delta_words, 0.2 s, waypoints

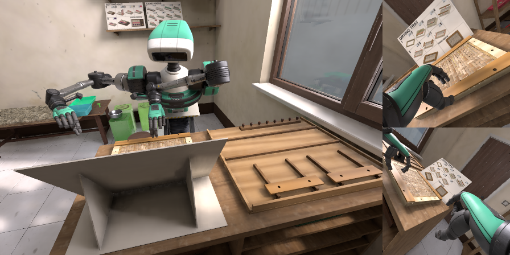R -510 363 643, 35 88 -33, 63 -48 -60, 50, tips 15 2 124, 15 91 125, 6 44 74, -9 40 66, -21 40 59. L -192 417 698, 1 98 -21, -17 20 96, 38, tips 15 -20 124, 23 -74 125, 6 -74 125, -10 -40 65, -21 -40 58. Base. Camera 476, -2 49 87, 100 4 0

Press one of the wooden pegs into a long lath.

R right 0 close 1t501501500i500500500m500500500r500500500l500500500 L near 1 tipaway 0 close 1t499500500i500499500m500499500r500500501l500500500 B500499500
